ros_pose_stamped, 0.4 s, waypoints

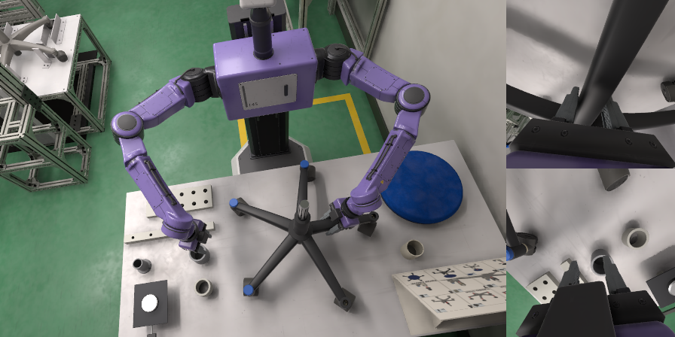R 574 -303 146, 6 14 -99, 92 -39 0, 46. L 570 131 114, 8 -47 -88, 99 15 1, 43. Base. Camera 862 -68 1211, -45 -3 -89, 13 99 -9
right_pose: {position: {x: 0.5740, y: -0.3032, z: 0.1460}, orientation: {x: -0.831, y: -0.551, z: -0.066, w: 0.042}}
right_gripper: {position: 0.0461}
left_pose: {position: {x: 0.5698, y: 0.1306, z: 0.1139}, orientation: {x: 0.631, y: 0.735, z: -0.159, w: 0.191}}
left_gripper: {position: 0.0428}
base: {forward: 0.0000, left: 0.0000, turn_left: 0.000}

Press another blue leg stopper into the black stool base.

right_pose: {position: {x: 0.4993, y: -0.3620, z: 0.1443}, orientation: {x: -0.842, y: -0.538, z: -0.042, w: 0.030}}
left_pose: {position: {x: 0.5385, y: 0.1231, z: 0.1137}, orientation: {x: 0.451, y: 0.857, z: -0.119, w: 0.220}}
left_gripper: {position: 0.0306}
base: {forward: 0.0001, left: 0.0000, turn_left: 0.000}
